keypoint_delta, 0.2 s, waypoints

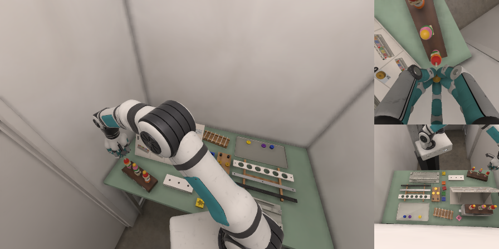R -339 679 451, -4 100 1, -96 -4 27, 13, tips 0 -14 147, 13 -4 147, 8 12 146, -8 12 146, -14 -4 147. Base. Camera 877, 0 72 70, 100 0 0

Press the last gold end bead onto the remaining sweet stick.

R499525499489500505512501499t500507497i488504494m494490494r507491494l511505494 B500500500
